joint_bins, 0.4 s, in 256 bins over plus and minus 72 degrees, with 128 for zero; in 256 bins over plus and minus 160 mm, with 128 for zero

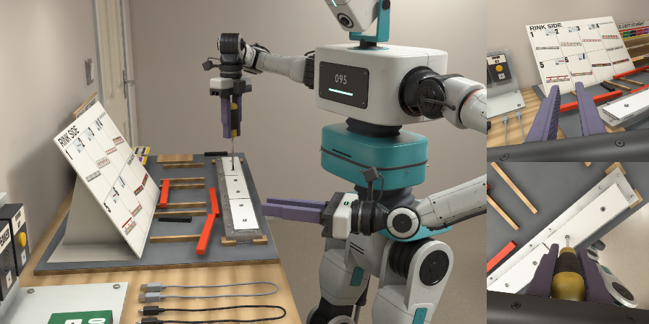R joints 98 82 -78 134 -75 103 123, 300 -321 152, 1 0 -100, -93 -36 -1, 29. L joints -2 82 -34 119 -135 -27 17, 465 213 130, 69 -72 0, -72 -69 0, 24. Torso joints 399. Base. Camera 972 1128 531, -42 -86 -28, -90 44 -1

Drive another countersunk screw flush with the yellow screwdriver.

128 127 129 127 129 129 120 37 128 128 128 128 128 128 128 48 128 128 128 128
